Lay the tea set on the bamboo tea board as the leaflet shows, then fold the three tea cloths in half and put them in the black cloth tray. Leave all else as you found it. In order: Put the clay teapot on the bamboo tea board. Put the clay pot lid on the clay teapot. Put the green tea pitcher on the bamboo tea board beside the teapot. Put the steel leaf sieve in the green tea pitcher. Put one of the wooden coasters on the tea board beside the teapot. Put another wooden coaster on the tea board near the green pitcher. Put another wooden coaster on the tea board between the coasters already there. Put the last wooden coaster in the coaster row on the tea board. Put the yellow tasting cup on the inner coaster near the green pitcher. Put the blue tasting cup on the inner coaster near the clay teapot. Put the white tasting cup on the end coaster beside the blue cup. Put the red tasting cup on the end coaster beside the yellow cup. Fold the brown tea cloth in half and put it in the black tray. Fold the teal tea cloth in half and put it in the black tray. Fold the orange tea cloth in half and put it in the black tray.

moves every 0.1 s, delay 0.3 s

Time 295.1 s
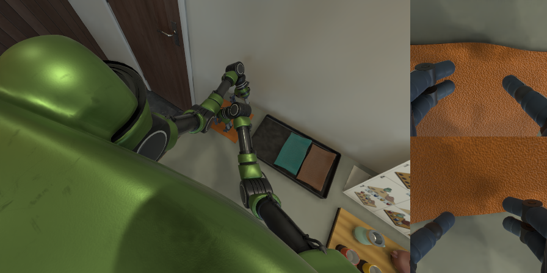C565 R525691350499600502581502441050t500466646i512533647m488533647e548645252 L555690390502600499580497441049t500534646i512467646m488467647e496634326 E537565

R501514500 L500512499501500501500
R501510500499500499500 L500509500501500501500
R500507499 L501505500501500501500
hold
hold
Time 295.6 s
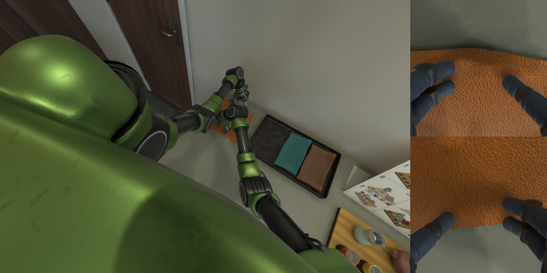C565 R525697350502600500581499441050t500466646i512533647m488533647e548644254 L555697391500600500581500441049t500534646i512467646m488467647e496633326 E537565

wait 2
R500501499 L500501498
R501502499 L500502499
R501503499 L500503499
R501503498 L500503499
L500504499
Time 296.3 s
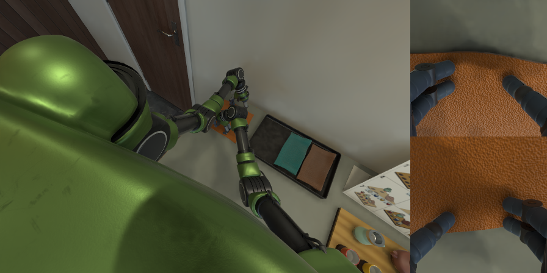C565 R525699350502600499581498441050t500466645i512533647m488533647e548644254 L555698391499600501581501441049t500534646i512467646m488467647e497633327 E537565

L500503499
Lm500499500
R500503499 Lm500501500
Rt500507499i500495499m500495499 Lt500493498i500505499m500505499
Rt500514497i500490498m500490498 Lt500486497i500510498m500510498
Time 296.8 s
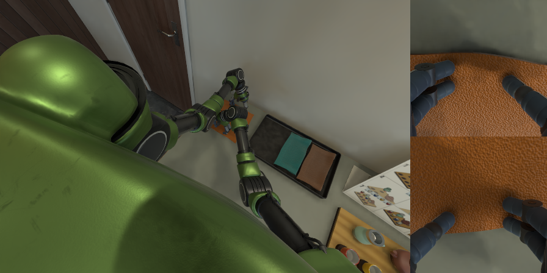C565 R525699351502600500581498441050t500466645i512533647m488533647e548644255 L555699391500600501581501441049t500534646i512467646m488467647e497633328 E537565

Rt500518495i500485497m500485497 Lt500481495i500514497m500514497
Rt500517495i500486497m500486497 Lt500483496i500512498m500514497
Rt500513497i500488498m500489498 Lt500487497i500511498m500512498
R500501498t500505500i500494500m500494500 Lt500496500i500507500m500506500
R500501498t500499502i500497501m500498501 L500501497t500501502i500504501m500503501
R500502499t500497503i500499501
Rt500496503i500500501m500500501 L500502498t500504502i500501501m500500501
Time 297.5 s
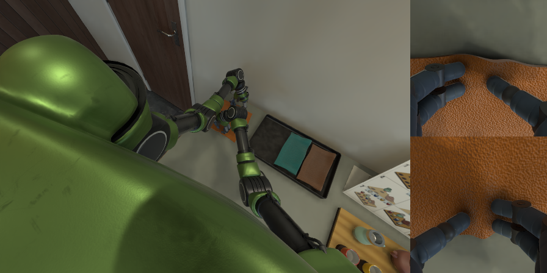C565 R525700350502600499581498441019t500484641i512520644m488520644e548644254 L555700391499600501581501441019t500515641i512479644m488480644e497633327 E537565

Rm500501501 Lt500503502i500500501
Rt500496502i500501501 L500503498t500504502m500499501
Ri500501501m500501501
Rt500494502i500502501m500502501 Lt500505502i500498501m500497501
Rt500491502i500505501m500505501 Lt500507502i500496501m500495501
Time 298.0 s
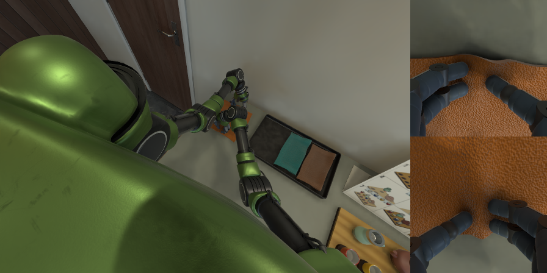C565 R525700351502600499581498441016t500485643i512518645m488518645e548644255 L555700392499600502581502441017t500516643i512481645m488482645e497633328 E537565

Rt500489502i500507501m500507501 L500502498t500509502i500494501m500493501
Rt500489502 Lt500510502i500494501m500492502
Rt500490502i500508502m500508502 Lt500510502i500493502m500492502
Rt500490502i500508502m500508502 Lt500510502i500492502m500492502
Rt500490502i500508502m500508502 Lt500510502i500492502m500491502
Rt500495502i500504502m500504502 Lt500504501i500497501m500496501
R501503498t500504500i500497500m500497500 Lt500496499i500503500m500503500
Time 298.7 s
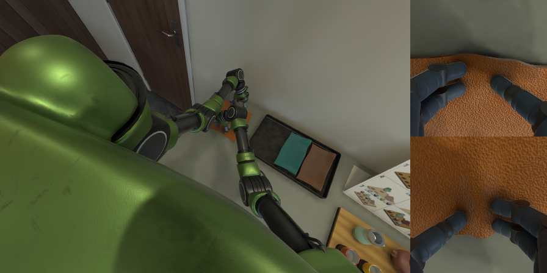C565 R525700351502600500581498441025t500479644i512521645m488521645e548644255 L555700391499600501581501441025t500521644i512479645m488479645e497633328 E537565

Rt500512497i500492498m500491498 Lt500489497i500508498m500508498
R501503498t500516494i500488496m500488496 Lt500483495i500512497m500513497
Rt500516495i500488497m500488497 Lt500484495
Ri500490498m500490498 Lt500489496i500511497m500511497
Rm500493499 Lt500495499i500509498m500508498
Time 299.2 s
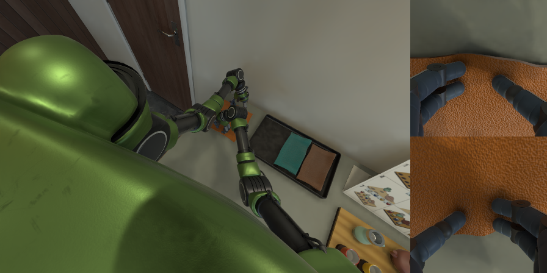C565 R525700351502600500581498441023t500480644i512520645m488520646e548644255 L555700392499600501581501441024t500520644i512479646m488479646e497633328 E537565

R499502498t500501501i500496500m500496500 Lt500500501i500506499m500503500
Rt500499502i500499501m500498501 Lt500503502i500502500m500500501
Rt500497502i500500501m500500501 L500502498t500504503i500500501
Rt500496502i500501501m500501501 Lt500505502i500500501m500498501
Rt500496502i500501501m500501501 Lt500505502i500499501
Rt500496502 Lt500504502m500498502
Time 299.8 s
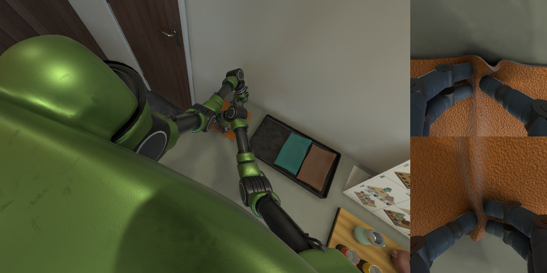C565 R525700351502600499581498441005t500490642i512513644m488512644e548644254 L555700391499600501581501442006t500510642i512486644m488488644e497633327 E537565

Rt500496502i500502501m500502501 Lt500504502m500497502
Rt500495503i500502502m500502502 Lt500504503i500499502m500498502
Rt500500501i500500501m500499501 Lt500499500i500501500m500500501
Rt500507498i500495499m500494499 Lt500493497i500506498m500505498
Rt500511495i500491497m500490497 Lt500488495i500510497m500509497
R500503498t500511495 Li500510497
Rt500510496i500490497m500490497 L501502498i500510497
Rt500509496m500491497 Lt500491496i500510497m500509497
Rt500509496
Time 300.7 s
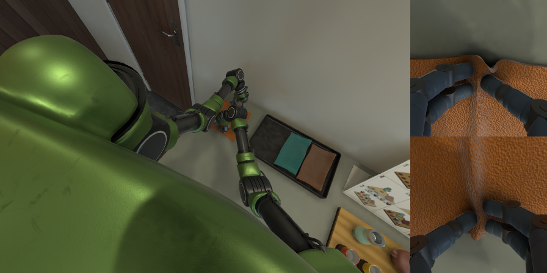C565 R525700351502600500581498441004t500491643i512512645m488512645e548644255 L555700392499600502581501441004t500509642i512487645m488489644e497633328 E537565

Rt500510496i500491497
hold
hold
Ri500490497m500491497
Rt500510495
Rm500490496
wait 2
R500501499 L501501498
R500500499 L501499498
R500496499 L501495498
R499492498 L501490497
R499486498 L500485497
R499482498t500511495i500490496 L500481498i500509497
R500479498 L501479498t500490496
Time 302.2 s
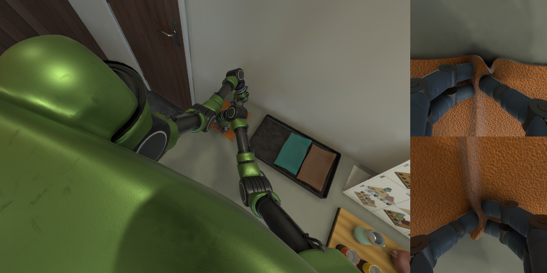C565 R525699350502600499581498441000t500493643i512510645m488509645e548644254 L555699391499600501581501441001t500508642i512489645m488490644e497633327 E537565

R501479499501499501500 L502478498499500499500
R503479499502500502500 L503478498499500498500m500509497
R504479498502500503500 L504479498498500497500i500510496
R505479497502500503500 L504479497498501497500
R506479496502500503500 L505479496497501497500t500489495
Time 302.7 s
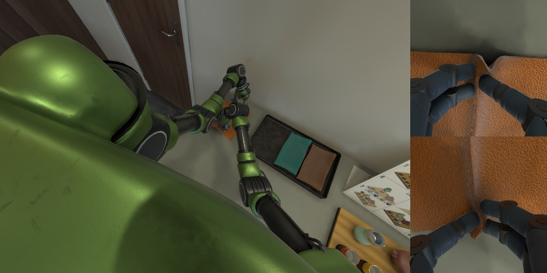C565 R525692350502600500581498441000t500493643i512510645m488509645e548644254 L555692391500600501581501441001t500508643i512489645m488490644e497634326 E537565

R506480496503500504500 L505479496497501497500
R506480496 L505480496497500497500
R507481495502500503500 L506481495498500497500
R508481495502500501500 L508481494
R510482494 L509481493500500498500
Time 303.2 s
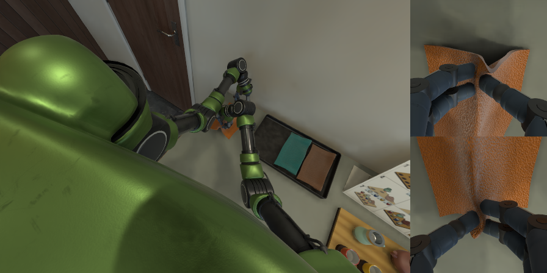C565 R527685350498600503581504441000t500493643i512510645m488509645e549645252 L557684390504600498580495441001t500508643i512490645m488491645e497633327 E537565

R511481494502501500500 L511482493
R511482494 L511483493501500498500
R511482494502500500500 L512483494
R511484493 L511483494501500498500
R511485493502500499500 L512484493
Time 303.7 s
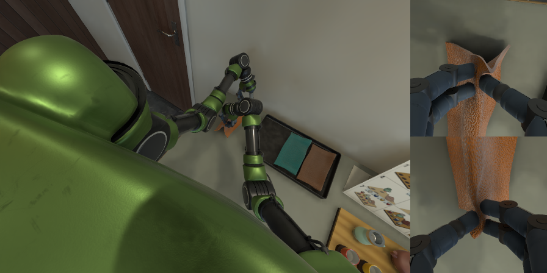C565 R531676348496600506580507441000t500493643i512510645m488509645e551646251 L561676388507600496580492441001t500508643i512490645m488491645e498633327 E537565

R513488491 L513486492501500499500
R514490491501500498500 L515489490502500499500
R517492490501500498500 L517492489
R518494490 L518495489503500500500
R519495489501501498500 L518496489
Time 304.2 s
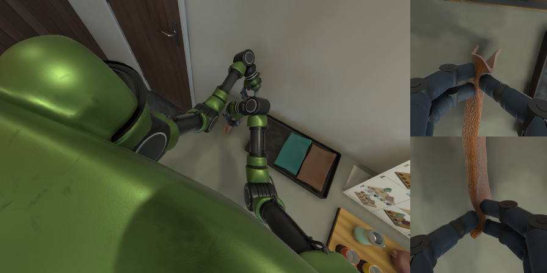C565 R536670345496600509580508441000t500493643i512510645m488509645e552647249 L566670385509600497580491441001t500508643i512490645m488491645e500632326 E537565

R518496489 L518495488503500500500
R518496489501500497500 L517494489
R517496489 L517494489502500499500
R515496490 L515495490502500499500
R513496491500500498500 L513497491
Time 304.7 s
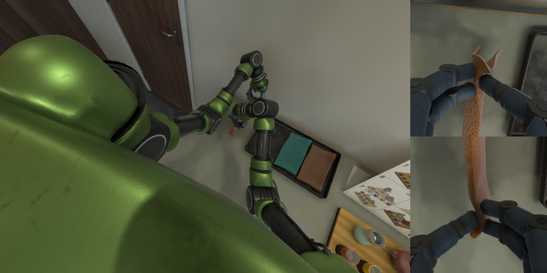C565 R543668342499599510580507441000t500493643i512510645m488509645e554648246 L573668381509600501580493441001t500508643i512490645m488491645e503632324 E537565

R510497494 L509498493502500500500m500509497
R506498495 L506498496
hold
Li500510496
R500499499 Lm500509496
